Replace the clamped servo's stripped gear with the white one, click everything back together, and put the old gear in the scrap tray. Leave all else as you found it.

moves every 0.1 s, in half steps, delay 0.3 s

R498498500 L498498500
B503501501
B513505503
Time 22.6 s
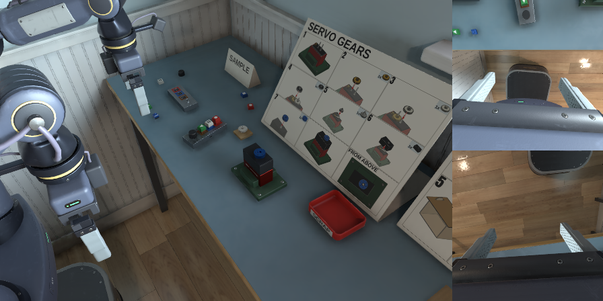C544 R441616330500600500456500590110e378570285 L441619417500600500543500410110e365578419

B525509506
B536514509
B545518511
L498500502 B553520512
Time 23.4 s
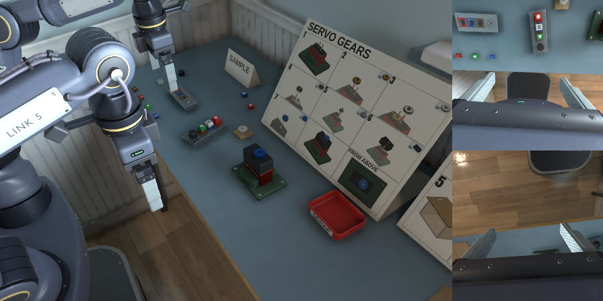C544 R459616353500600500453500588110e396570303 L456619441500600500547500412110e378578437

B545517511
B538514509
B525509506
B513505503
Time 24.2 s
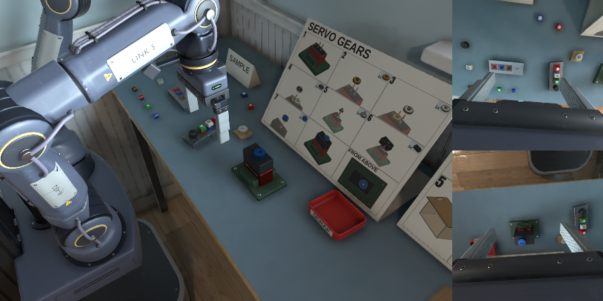C544 R483616387500600500448500585110e424570336 L475619474500600500552500415110e399578469

hold
hold
hold
R500498500500498500500
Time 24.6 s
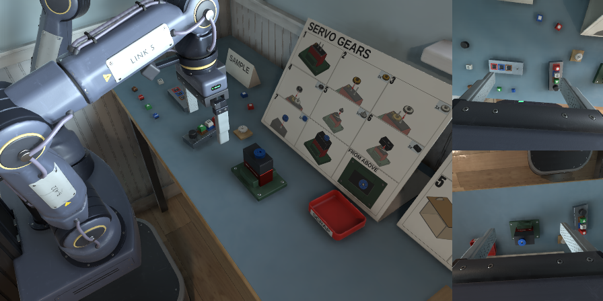C544 R483616387500600500448500585110e424570336 L475619474500600500552500415110e399578469

R500498500500496500500
R502500502500494500500
R504500502500492500500
R506500502500488500500
R508502504500484500497
R512502503500480500500
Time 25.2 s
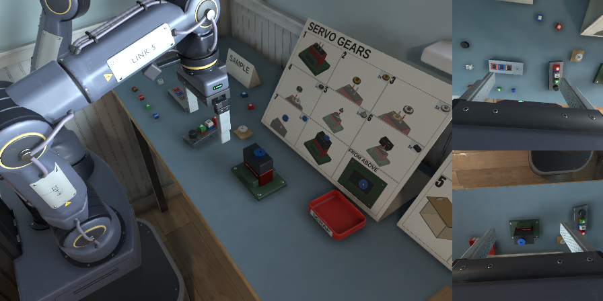C544 R484616387500600500445500583110e425570337 L475619474500600500552500415110e399578469

R514500503500478498500
R514500505500476498495
R514502505500474500490
R518502505500470500500
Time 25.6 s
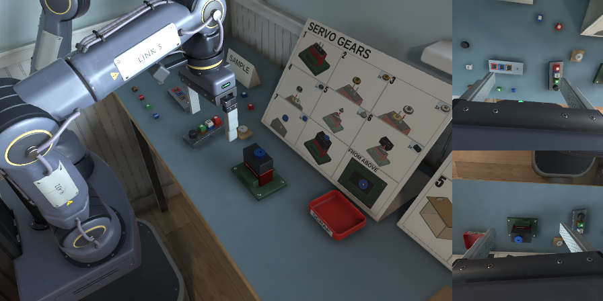C544 R486617388499600500436500577107e427570338 L475619474500600500552500415110e399578469

R520502505500468500495
R522504507500466500500
R522502507500466500495
R522502507500466498500
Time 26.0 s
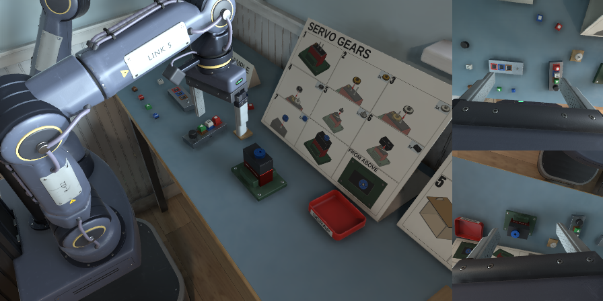C544 R490617389500600500422500562097e430570340 L475619474500600500552500415110e399578469

R522502507500464498495
R524504505500462500500
R524504505500462500495
R522506507500464500500
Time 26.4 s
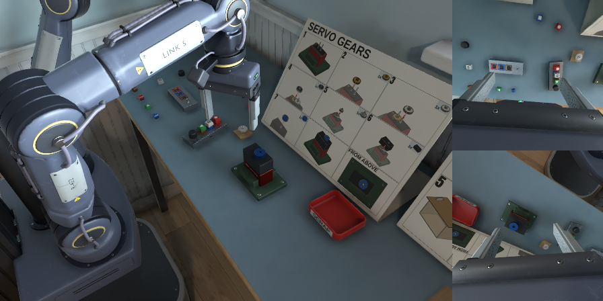C544 R495618390500600500408500540087e434570343 L475619474500600500552500415110e399578468

R522508507500464498495
R520510505500464498500
R518512505500464500495
R514514505500468500500
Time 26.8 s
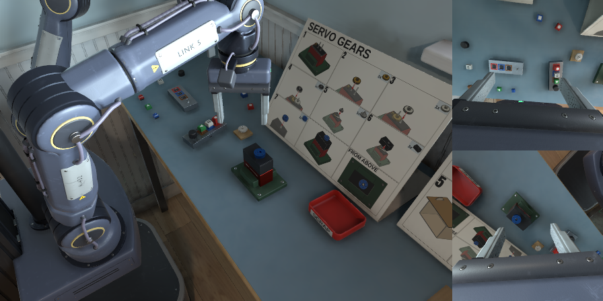C544 R501620392500600500400500509072e439571346 L475619474500600500552500415110e399578468

R512516505500468500495
R508518504500470500500
R506518502500472498495
R504516502502474498500
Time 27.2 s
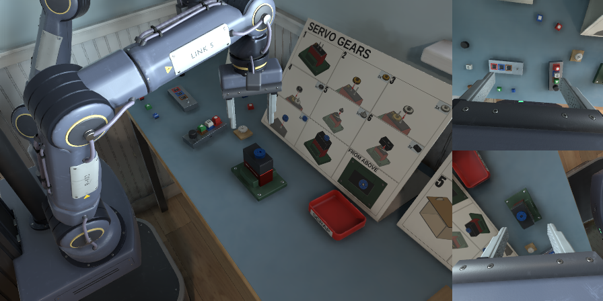C544 R506623393500600500402500483062e443572348 L475619474500600500552500415110e399578468

R502512502502478500494
R502512500500482500500
R502510500500484500500
R500508500500486500500
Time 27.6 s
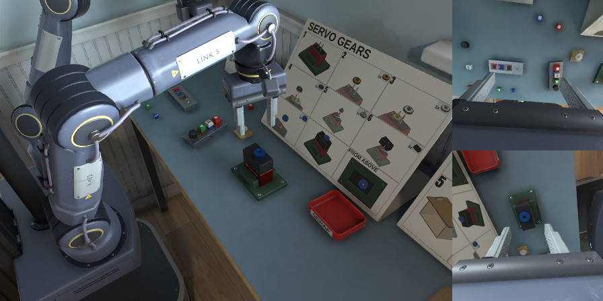C544 R507627394500600500407500462051e444573348 L475619474500600500552500415110e399578468

R500506502500488500500
R500502502500492498500
R498500500
R498500500500498500500
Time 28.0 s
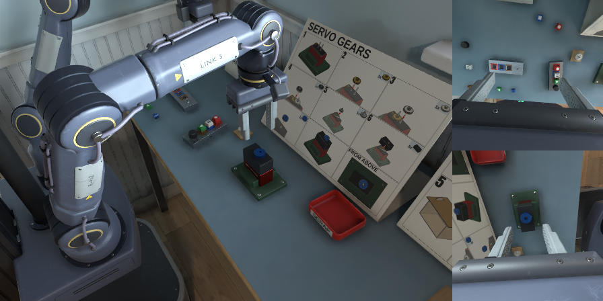C544 R508629394500600500413500451051e445573348 L475619474500600500552500415110e399578468

hold
R498498500
hold
hold
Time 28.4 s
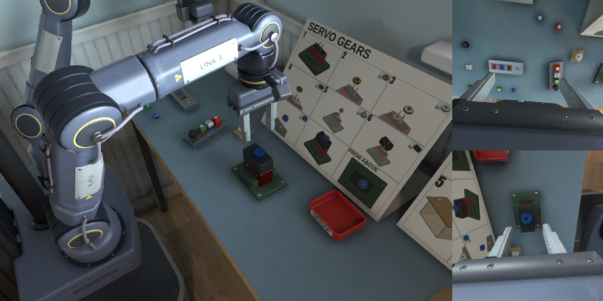C544 R508630394500600500414500449051e445573348 L475619474500600500552500415110e399578468

hold
R496498500
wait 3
R498500500500500500497
R498504500500500500494
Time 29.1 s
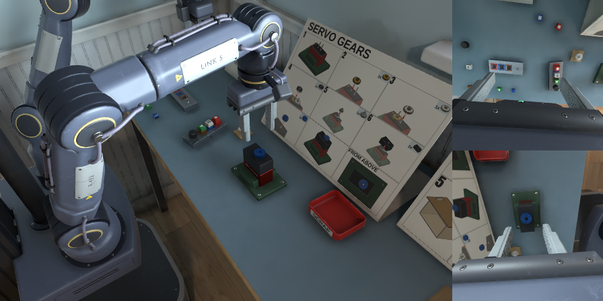C544 R508630394500600500414500449051e444573348 L475619474500600500552500415110e399578468

R498512500
R498520500500500500494
R498524500
R498526500
R498530500
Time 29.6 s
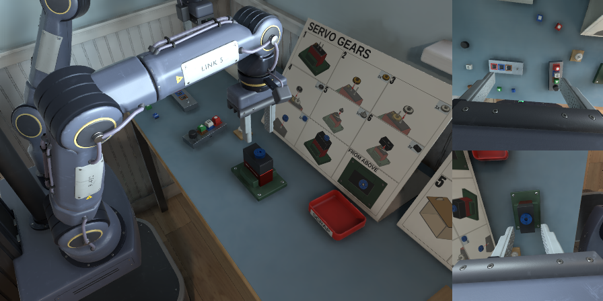C544 R508632394500600500414500449043e445573348 L475619474500600500552500415110e399578468

R500532500
R500532502
R500528502500500498497
R498524500
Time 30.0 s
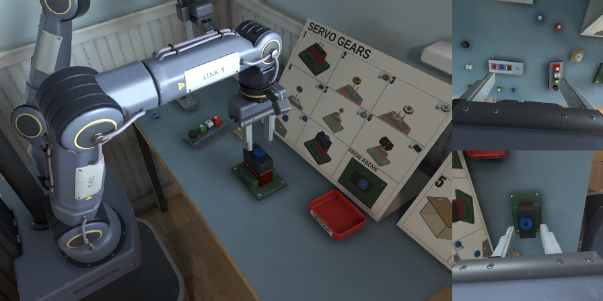C544 R508639394500600500414500449043e445574348 L475619474500600500552500415110e399578468

R498520500
R498514500
R498508500
hold
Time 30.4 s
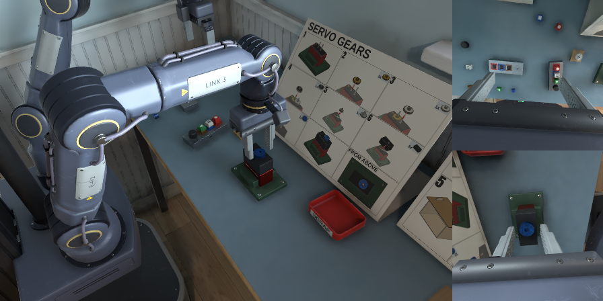C544 R508645394500600500414501449040e446574348 L475619474500600500552500415110e399578468

hold
hold
R500498500500500500491
hold
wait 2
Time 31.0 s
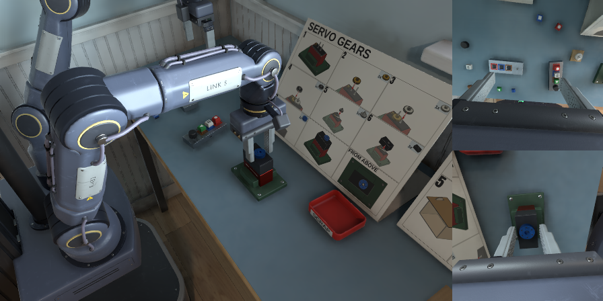C544 R508646394500600500414500449040e446574348 L475619474500600500552500415110e399578468

R498498500500500500491
hold
R498498500500500500491
hold
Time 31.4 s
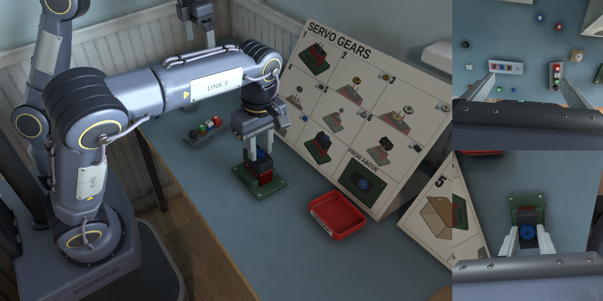C544 R509646394500600500414500449025e446574348 L475619474500600500552500415110e399578468

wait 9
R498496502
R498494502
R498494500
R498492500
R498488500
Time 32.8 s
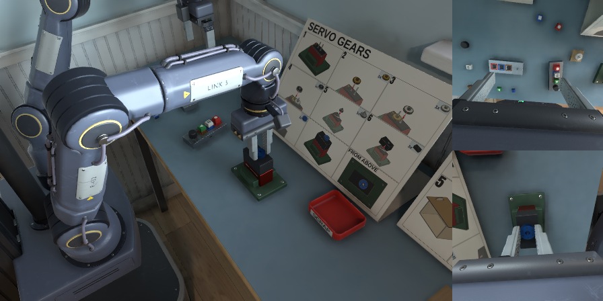C544 R509646394500600500414500449024e447574348 L475619474500600500552500415110e399578468

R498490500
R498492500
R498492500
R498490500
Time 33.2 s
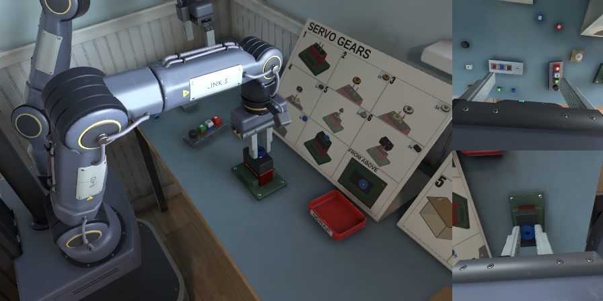C544 R509645394500600500414500449024e446574348 L475619474500600500552500415110e399578468

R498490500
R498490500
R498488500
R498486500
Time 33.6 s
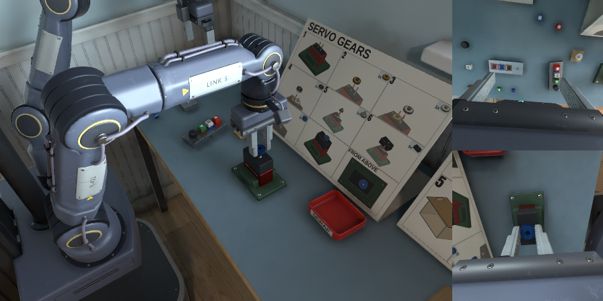C544 R509643394500600500414500449024e446574348 L475619474500600500552500415110e399578468

R498486500
R498490500
hold
hold
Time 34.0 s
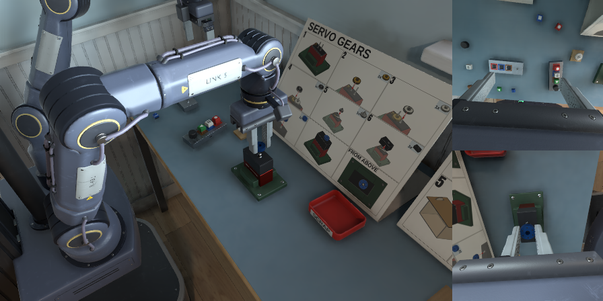C544 R509641394500600500414500449024e446574348 L475619474500600500552500415110e399578468

R496498492
R495498484
R493500470
R492500458
R490500444
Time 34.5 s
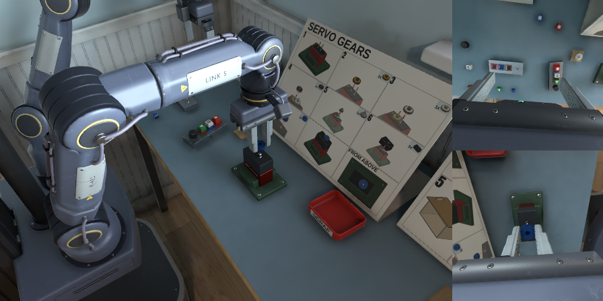C544 R509640394500600500414500449024e445574348 L475619474500600500552500415110e399578468

R487502437
R487504427
R488504418
R488508414
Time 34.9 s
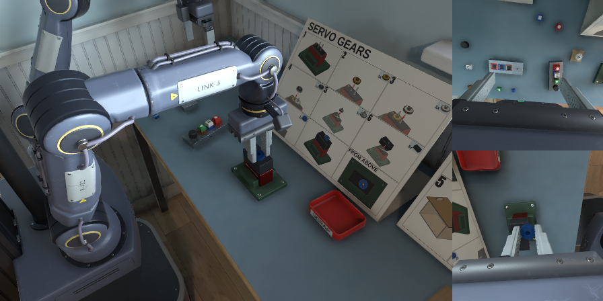C544 R507640385500600500414500449024e441572344 L475619474500600500552500415110e399578468

R486518413
R489536424
R491552440
R494560464
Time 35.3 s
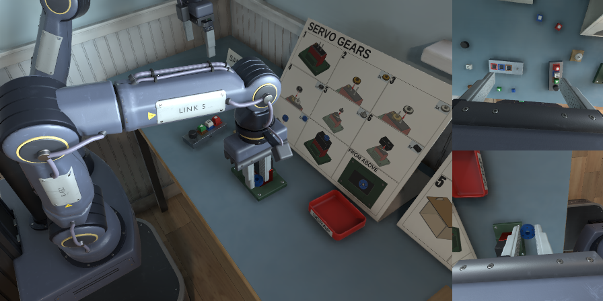C544 R505643365500600501414500449024e431571339 L475619474500600500552500415110e399578469

R495564482
R498556494
R498546498
R498532500
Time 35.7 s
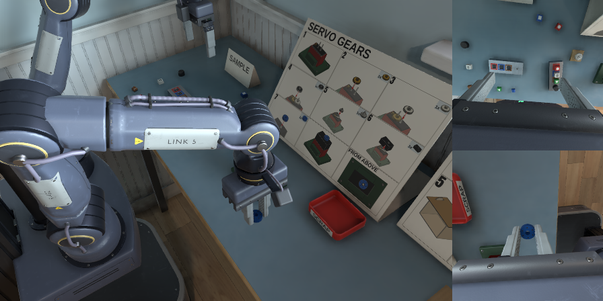C544 R504655354500600500414500449024e432571338 L475619474500600500552500415110e399578469

R498518500
hold
hold
hold
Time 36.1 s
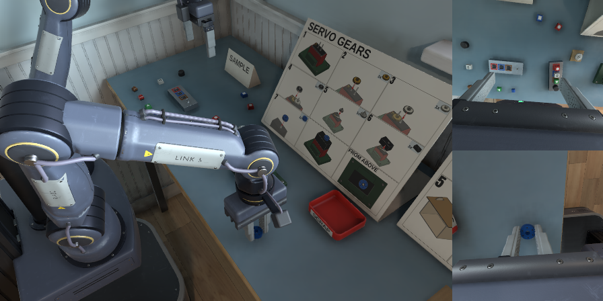C544 R504664353500600500414500449024e435572339 L475619474500600500552500415110e399578469

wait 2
R498500500
R498502500
R496504500
R496504502
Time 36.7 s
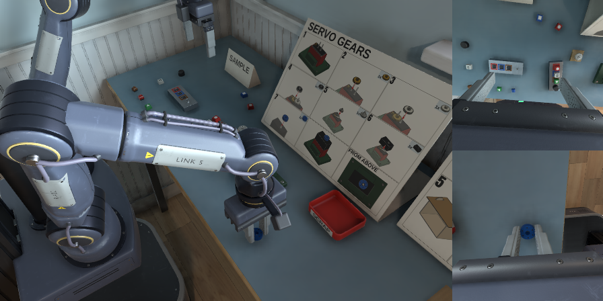C544 R504665353500600500414500449024e435572339 L475619474500600500552500415110e399578469

R498502502
R498502500
R498502500
R498502500
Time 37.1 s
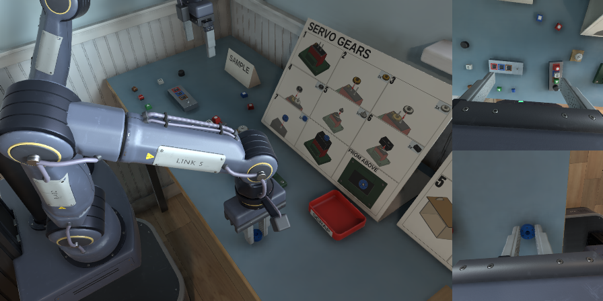C544 R503666353500600500414500449024e435572339 L475619474500600500552500415110e399578469

R498502500
R498504500
hold
R498502500
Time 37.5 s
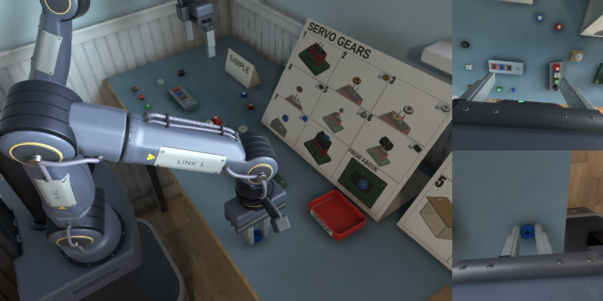C544 R504667353500600500414500449024e436572339 L475619474500600500552500415110e399578469

R498502500
R498498500
hold
hold
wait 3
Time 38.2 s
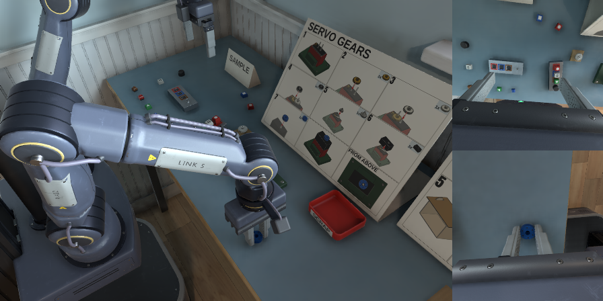C544 R504668353500600500414500449024e436572339 L475619474500600500552500415110e399578469

R498498500500500500514
R498498500500500500512
hold
hold
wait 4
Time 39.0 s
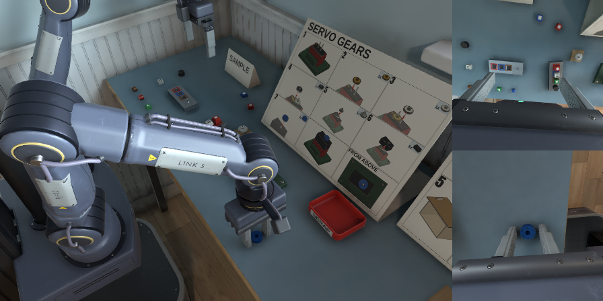C544 R504668353500600500414500449036e436572339 L475619474500600500552500415110e399578469

R498494500
R498488502
R498478502
R498468502500500500505
R498458504
R496450510500500500508
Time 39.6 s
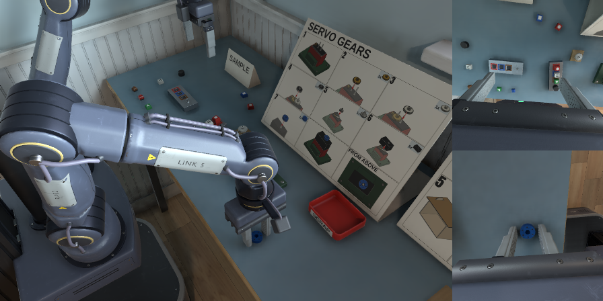C544 R504666354500600500414500449036e435572339 L475619474500600500552500415110e399578469

R497446520
R497448534498500500512
R498450548
R497452558500500500504
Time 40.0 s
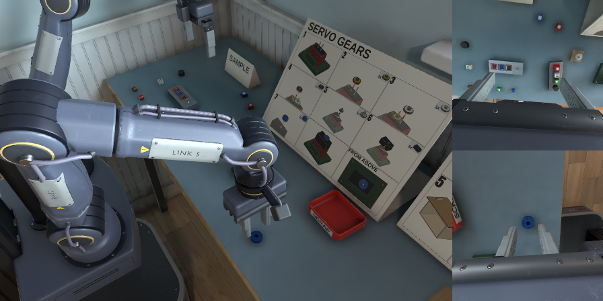C544 R503657355500600500414500449041e431571339 L475619474500600500552500415110e399578469

R497452564
R499454568
R503462572
R507470576
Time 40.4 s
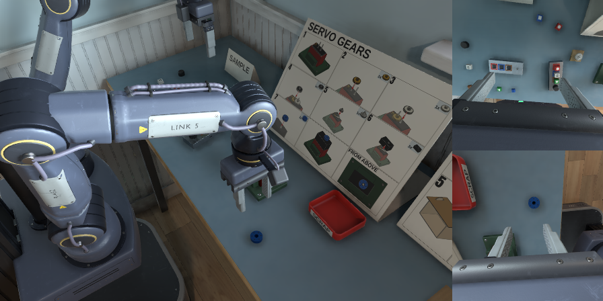C544 R503647364500600500414500449052e431571339 L475619474500600500552500415110e399578468

R511482578
R515496577
R515516565
R510532552
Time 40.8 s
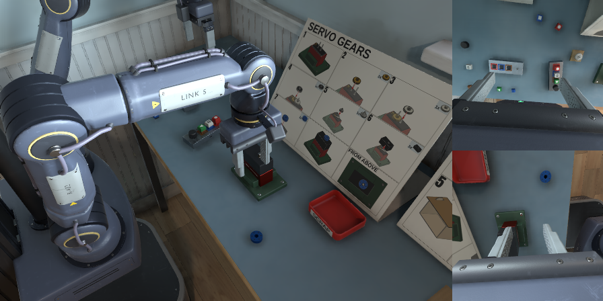C544 R505638382500600500414500449052e439572343 L475619474500600500552500415110e399578468

R505544530
R501548512
R498542502
R498532500
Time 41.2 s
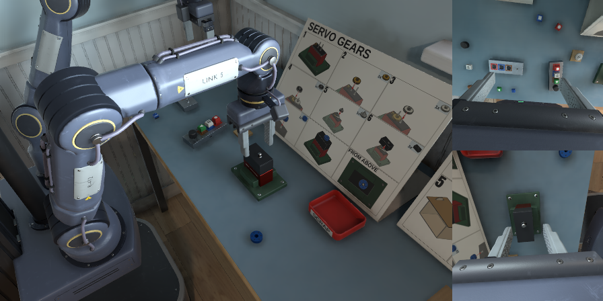C544 R508643395500600499414499449052e446574349 L475619474500600500552500415110e399578468

R498522500
R498512500
R498504498
hold
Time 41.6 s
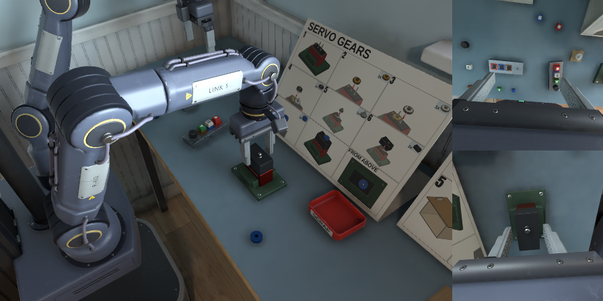C544 R508652396500600500414500449052e448575349 L475619474500600500552500415110e399578468

R498498500
hold
R498498500500500498491
hold
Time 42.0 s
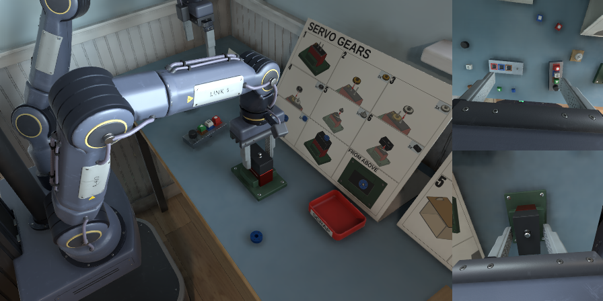C544 R508653396500600500414500449052e448575349 L475619474500600500552500415110e399578469

R496498500500500500500
hold
hold
hold
R498498500500500500491
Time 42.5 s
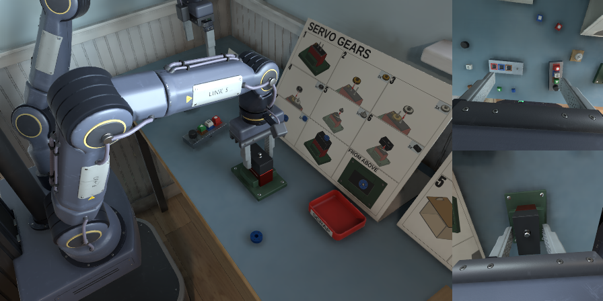C544 R508653396500600500414500449043e448575349 L475619474500600500552500415110e399578468

hold
R498498500500500500491
hold
hold
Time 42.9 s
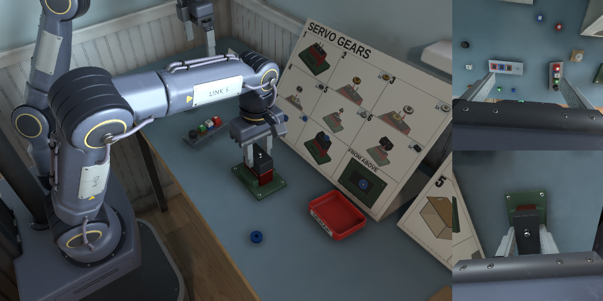C544 R508653396500600500414500449037e448575349 L475619474500600500552500415110e399578468

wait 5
R498496500
R498494500
R498492500
R498490500
R498488500
R498484500
R498488500
R498492500
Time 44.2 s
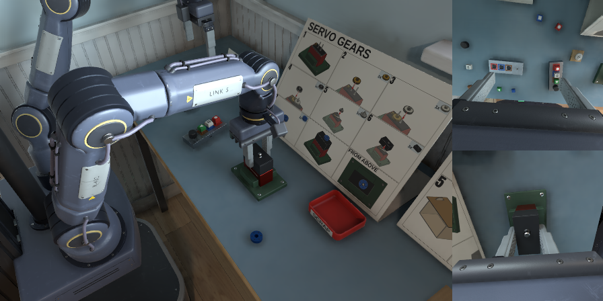C544 R508652396500600500414500449036e448574349 L475619474500600500552500415110e399578468

R498492500
R498492498
R498492500
R498490500
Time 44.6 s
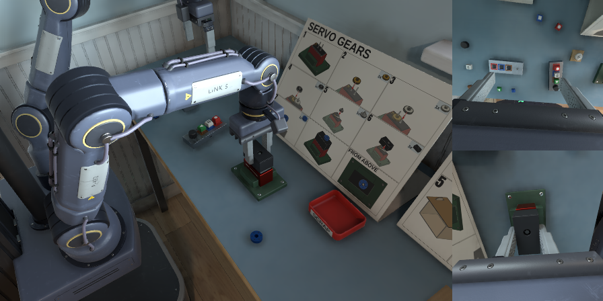C544 R508650396500600500414500449036e447574349 L475619474500600500552500415110e399578468

R498490500
R498490500
R498488500
R498486500
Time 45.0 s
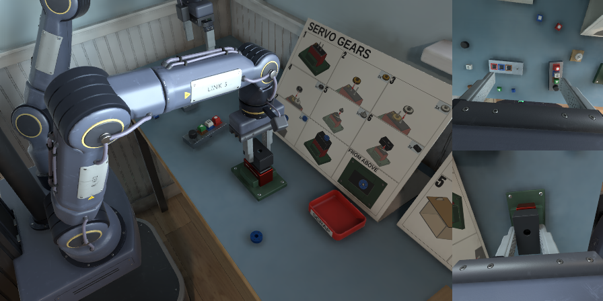C544 R508648396500600500414500449036e447574349 L475619474500600500552500415110e399578468

R498488500
R498488500
R498486500
R496486500
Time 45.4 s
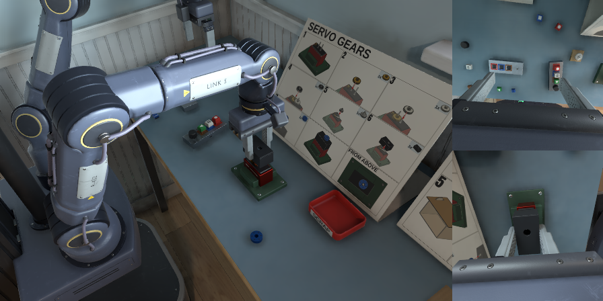C544 R508646396500600500414500449036e447574349 L475619474500600500552500415110e399578468

R496486500
R498486500
R498488500
R498488500
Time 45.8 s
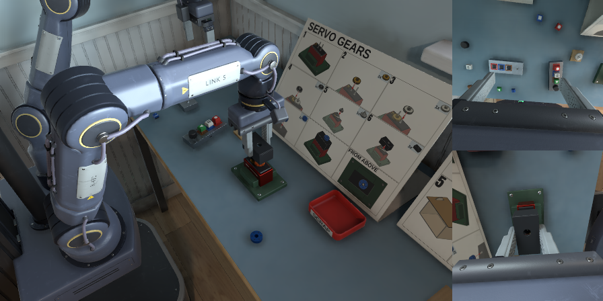C544 R507644396500600500414500449036e446574349 L475619474500600500552500415110e399578468

R498486500
R498486500
R498490500
hold
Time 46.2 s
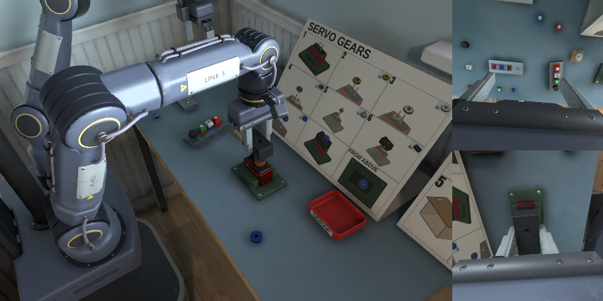C544 R507641396500600500414500449036e446574349 L475619474500600500552500415110e399578468

hold
hold
R496498494
R493498488
R487498479
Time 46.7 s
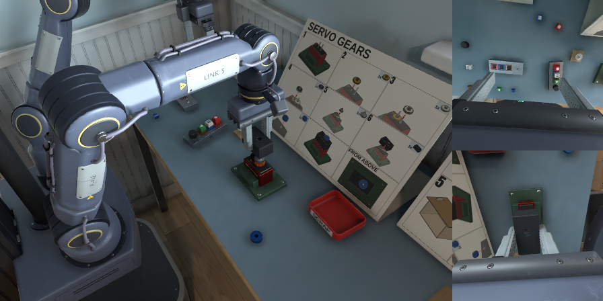C544 R507640396500600500414500449036e446574349 L475619474500600500552500415110e399578468

R483498469
R478496457
R474496449
R469498441
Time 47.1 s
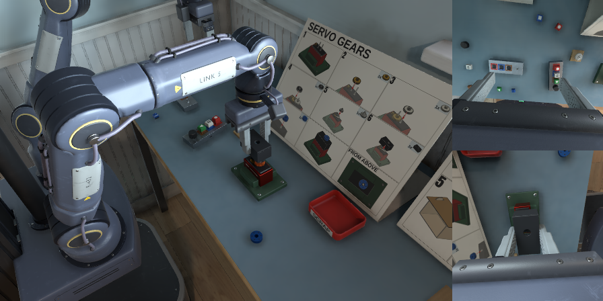C544 R505640391500600500414500449036e442573346 L475619474500600500552500415110e399578468

R467502437
R469514437
R471530443
R478548457
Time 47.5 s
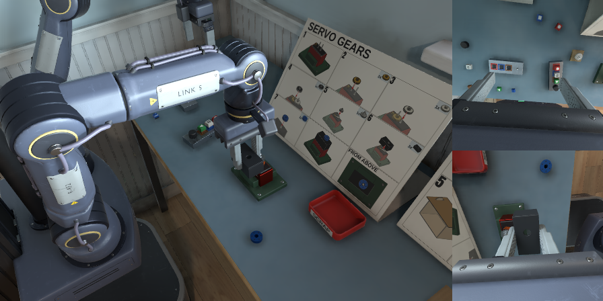C544 R499640379500600500414500449036e432571340 L475619474500600500552500415110e399578469

R485560473
R491562486
R496558496
R498548500
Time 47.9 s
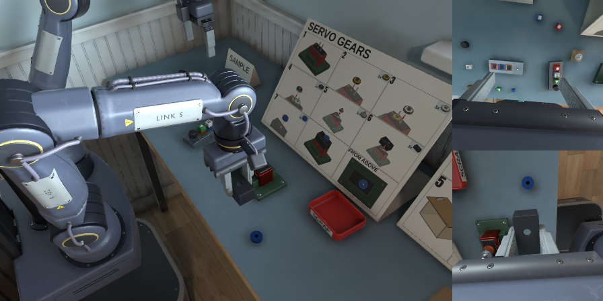C544 R495648370500600500414500449036e427570338 L475619474500600500552500415110e399578469

R498536500
R498524500
R498514500
R498506500
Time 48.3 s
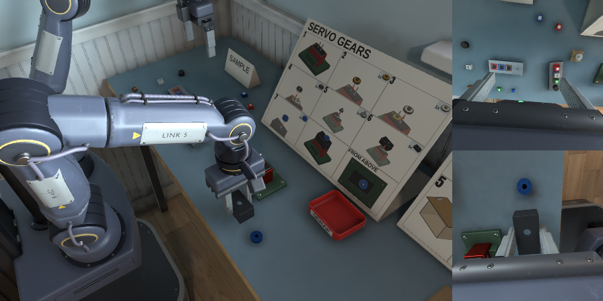C544 R495661368500600500414500449036e430571339 L475619474500600500552500415110e399578469

hold
hold
hold
R498500500
